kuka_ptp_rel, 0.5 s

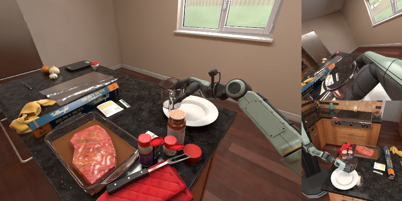R joints -16 13 95 34 -46 39, 683 322 131, 14 89 -44, 99 -15 0, 95, tips 18 -13 147, 27 102 150, 5 100 150, -17 95 146. Torso joints 730. Camera 68 468 485, 85 -6 -53, -8 -100 -3

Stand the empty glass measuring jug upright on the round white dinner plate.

PTP_REL {A1 9.69, A2 -0.29, A3 -4.86, A4 11.03, A5 -0.70, A6 -12.73}
GRIP(83.9)
SET_thumb({thumb_x 1.2, thumb_y -0.1, thumb_z 0.6})
SET_middle({middle_x 0.5, middle_y 1.2, middle_z -0.1})
SET_ring({ring_x 1.0, ring_y -0.6, ring_z 0.1})
